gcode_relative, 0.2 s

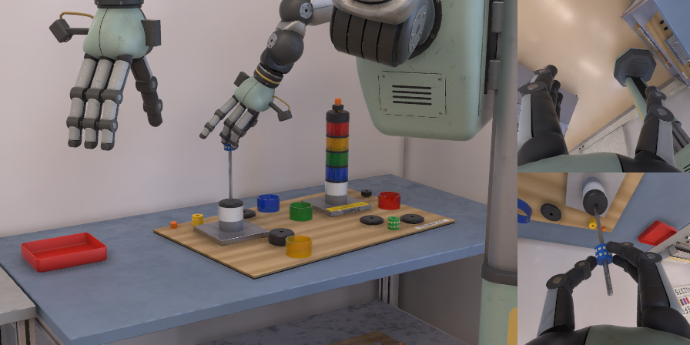R 548 -307 232, 52 4 -85, 9 99 11, 21, tips 0 -19 145, 23 12 145, 0 20 147, -23 78 145. L 338 446 406, 0 0 -100, 0 -100 0, 126, tips 0 76 145, 23 -74 147, 0 -74 147, -23 -74 147. Base. Camera -246 1357 608, 39 -89 -24, -92 -40 0

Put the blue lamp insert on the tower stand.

T1 G91 G1 X-0.5 Y0.1 Z-37.1 A0.0 B0.0 C0.0 S6.2
T2 G91 G1 X0.3 Y-0.2 Z0.0
